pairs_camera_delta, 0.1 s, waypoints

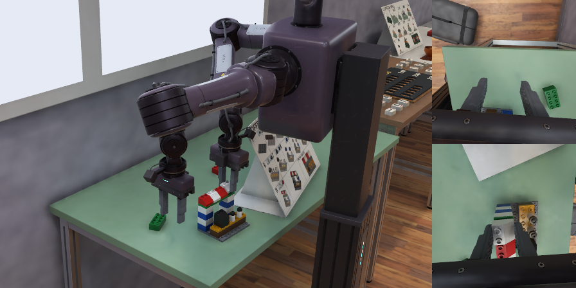R 35 123 1739, -4 92 40, 76 28 -58, 31. L -114 183 1534, -3 92 40, -76 -28 58, 50. Base. Camera 917, 4 -92 -40

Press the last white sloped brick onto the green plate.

R: position x=+0 y=+11 z=+4 rotation rx=+0.0 ry=+0.4 rz=+0.3 grip=-31 | L: position x=+0 y=+0 z=-1 rotation rx=-0.1 ry=+0.8 rz=+0.5 | base forward=+0 left=+0 turn_left=+0.0
